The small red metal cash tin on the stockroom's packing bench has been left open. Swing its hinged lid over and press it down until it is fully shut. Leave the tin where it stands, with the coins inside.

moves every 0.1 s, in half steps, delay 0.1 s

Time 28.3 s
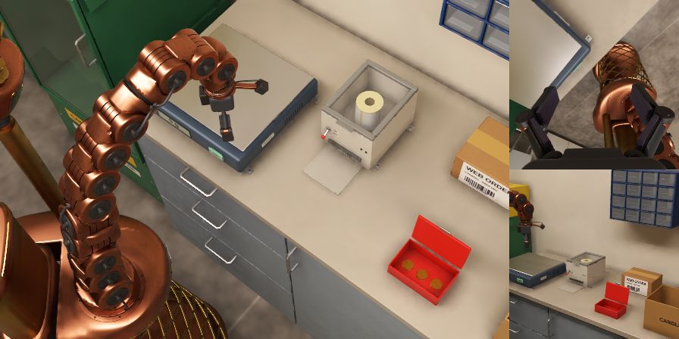C559 R452846489500600500508500400096e407786453

hold
R500496500
R500484500e500486500
R500470500e500470500
R500458500e500458500
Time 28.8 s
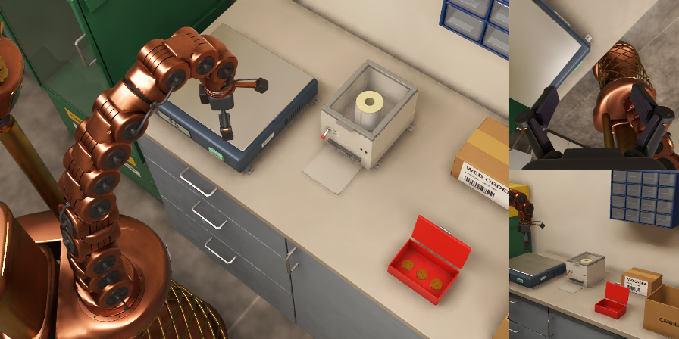C559 R452842489500600500508500400096e407783453

R500448500e500454500
R500448500e501454502
R500454500e500456500
R500456500e500456500
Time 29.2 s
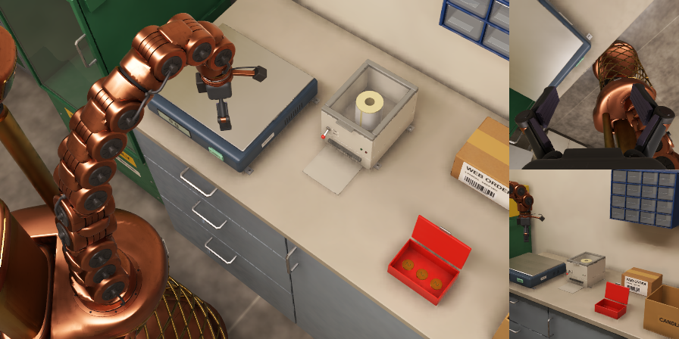C559 R452832489500600500508500400096e407774453

R499456498e500456500
R499458498e500458500
R500460500e500460500
R500458500e500458500
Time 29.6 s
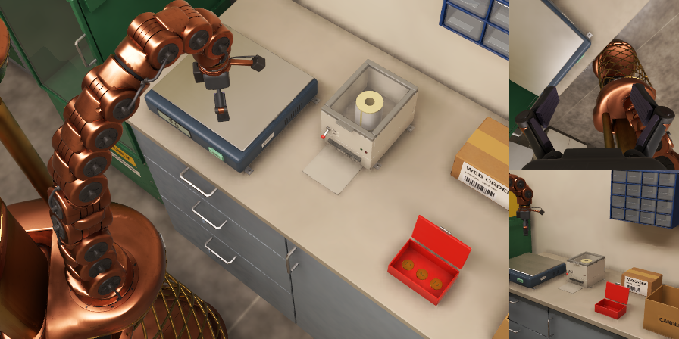C559 R452823489500600500508500400096e407765453

R500458500e500458500
R500458500e500458500
R502464499e500458500
R502476499e499464498
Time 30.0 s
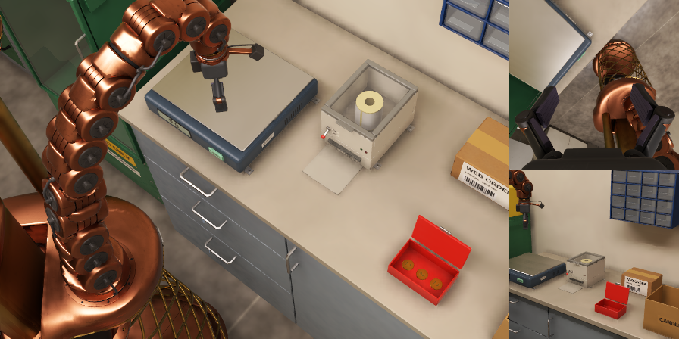C559 R452814489500600500508500400096e407756453

R500488500
hold
R500500500
hold
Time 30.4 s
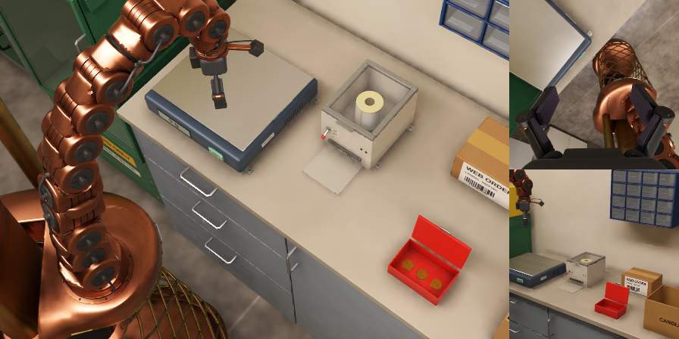C559 R452813489500600500508500400096e407754453

hold
R500498500500500500460
R503500498500500500460
R508504497499502498460
R518508494499504496460
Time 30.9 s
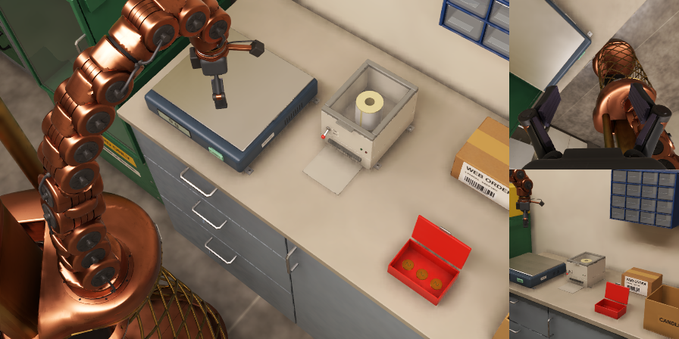C559 R453813488500600500507500400086e408754453

R527510492498504494460
R533514487497506492460
R538520483498508491460
R544524481497510490460
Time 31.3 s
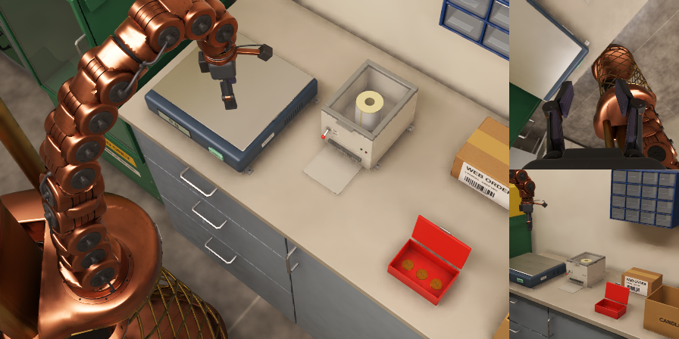C559 R460817486505600498503498400050e409755453

R552524482496510488460
R558526482496512485460
R562530482495512484500
R569532478495512484500
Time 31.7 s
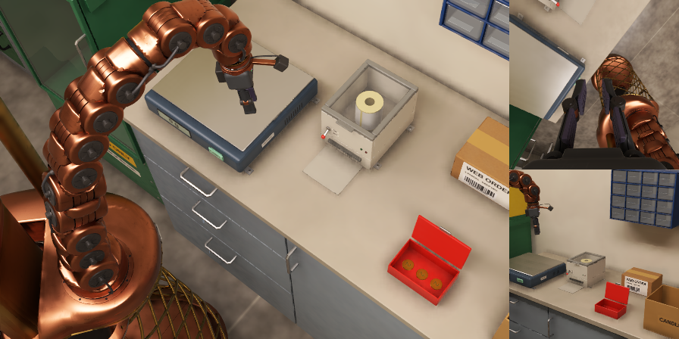C559 R472822482514599494494495400014e413758455

R575534476494514482500
R579532473495516481500
R579532473494516479500
R582534471494516479500
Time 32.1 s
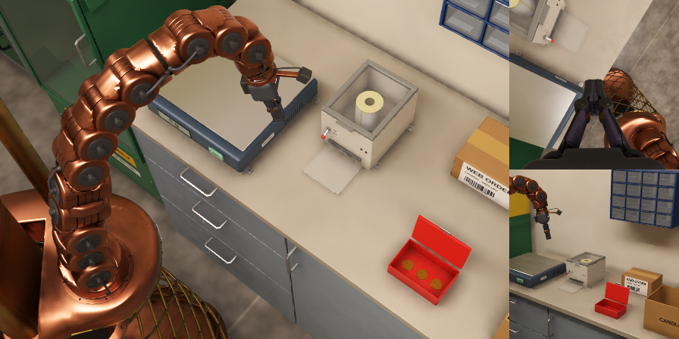C559 R488829478524596488483492402000e420763458

R584534471494516479500
R585538469494516479500
R583542470493516478500
R580544469493516478500
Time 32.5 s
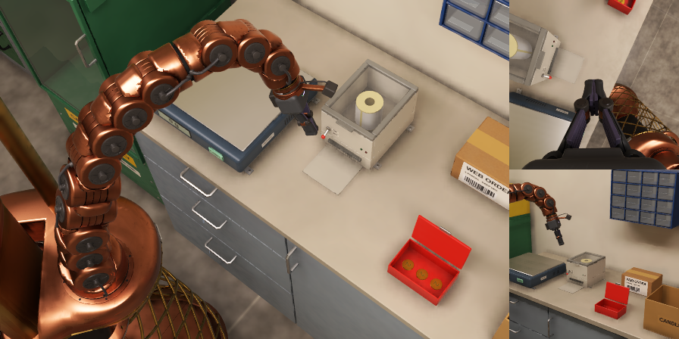C559 R505837471535591479470490405000e429770461

R583544473494516477500
R582544468494516479500
R584544467494516479500
R582542468494516479500
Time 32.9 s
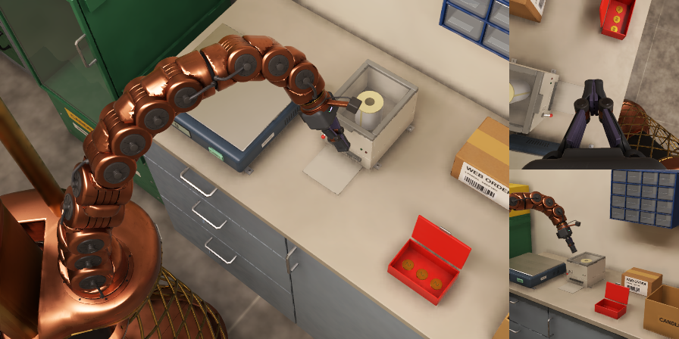C559 R523846465544585470457491410000e440780464

R580540469495516478500
R580542472494514479500
R576538473494514479500
R571540477494512482500
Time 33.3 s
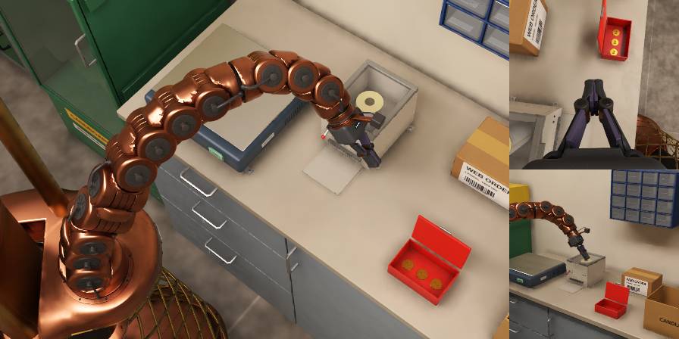C559 R539854460551577461446493416000e452792466

R568536479496512482500
R559532481495510484500
R553528481496510485500
R549522484496508485500
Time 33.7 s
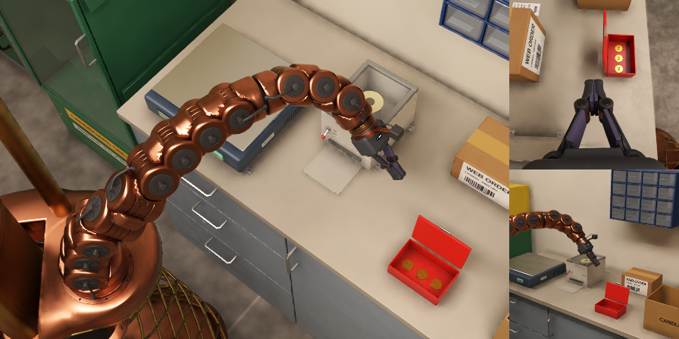C559 R552861456555570454438497421000e462804465

R546520484496508488500
R537512486497506490500
R528514488498504491500
R521506491
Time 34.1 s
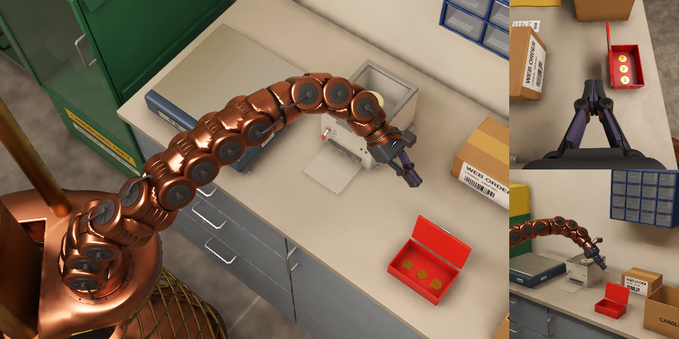C559 R560864453557565450434499425000e469813464

R513504494499502496500
hold
hold
R500500500
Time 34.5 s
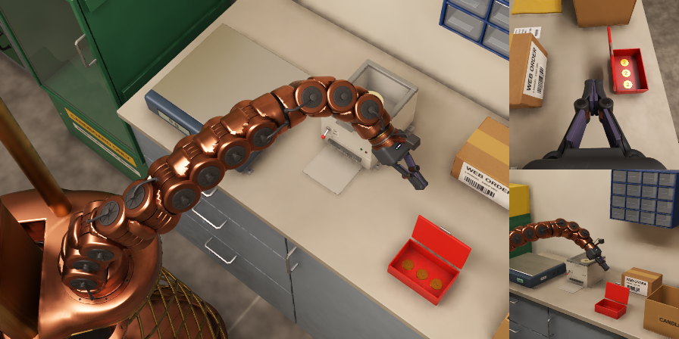C559 R562865452558564449434500425000e470815464

hold
hold
R500504497
R502508496
R505512491
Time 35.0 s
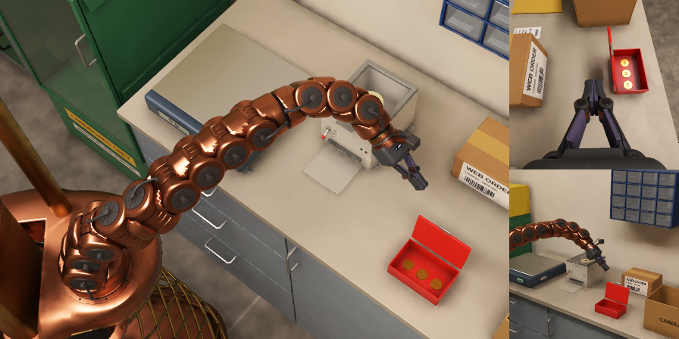C559 R562866452558564449434500425000e470816464

R510514487
R514518482
R517522479
R517524476
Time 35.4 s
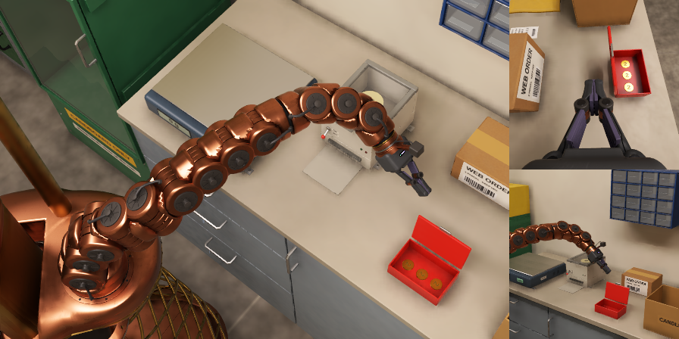C559 R565870449557564449434500425000e473819461

R517524476
R517526476
R518530478
R517530479500498500500
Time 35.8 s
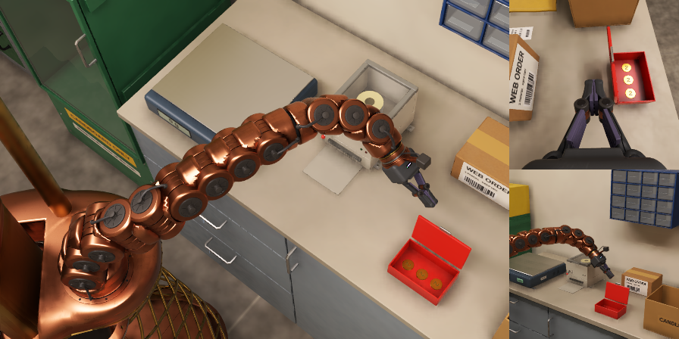C559 R568875444557564449433500425000e476823458

R515528480
R514522482
R512518483
R507512489
